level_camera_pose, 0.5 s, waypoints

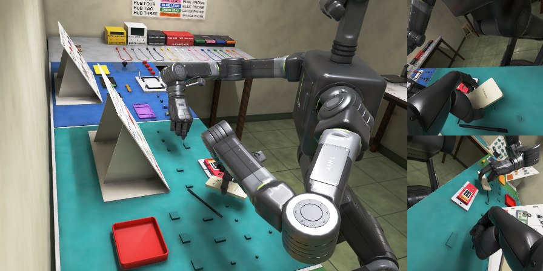R -7 574 1054, 0 100 1, 38 1 -92, 0, tips 21 44 80, 18 47 124, 6 44 75, -10 40 66, -23 38 60. L 142 576 797, 0 100 0, -43 0 -90, 49, tips 15 -14 124, 24 -77 126, 6 -77 125, -10 -42 56, -22 -42 51. Base. Camera 634, 6 47 88, 99 -12 0
R498644514500600501538501408000t500500500i500500500m500500500r500500500l500500500 L536644449500600500457500410049t500500500i500500500m500500500r500500500l500500500 B500500500

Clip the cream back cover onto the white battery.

Rt500501500i500501500 L524644453500600501519501402034t501481497i499510498m500508498l501501500
